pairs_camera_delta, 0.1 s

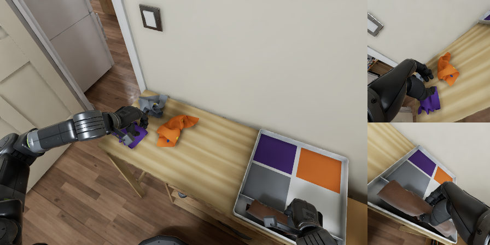R 329 299 631, 5 58 81, 46 -74 50, 23, tips 16 15 126, 22 53 127, 3 53 128, -13 54 121, -28 49 109. L -157 24 723, 12 48 87, -47 80 -37, 19, tips 15 -30 125, 24 -64 125, 6 -64 125, -10 -40 66, -22 -39 59. Base. Camera 1613, -5 -58 -81

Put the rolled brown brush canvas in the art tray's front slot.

R: position x=-1 y=+3 z=+4 rotation rx=-0.3 ry=-0.9 rz=-1.0 grip=-15 thumb thumb_x=+0 thumb_y=+17 thumb_z=-2 index index_x=-2 index_y=-10 index_z=-3 middle middle_x=+1 middle_y=-8 middle_z=-4 ring ring_x=+0 ring_y=+0 ring_z=+0 little little_x=+0 little_y=+1 little_z=+0 | L: position x=+0 y=+0 z=+0 rotation rx=-0.1 ry=+0.1 rz=+0.0 grip=+1 thumb thumb_x=+0 thumb_y=+0 thumb_z=+0 index index_x=+0 index_y=+0 index_z=+0 middle middle_x=+0 middle_y=+0 middle_z=+0 ring ring_x=+0 ring_y=+0 ring_z=+0 little little_x=+0 little_y=-1 little_z=-1 | base forward=+0 left=+0 turn_left=+0.0
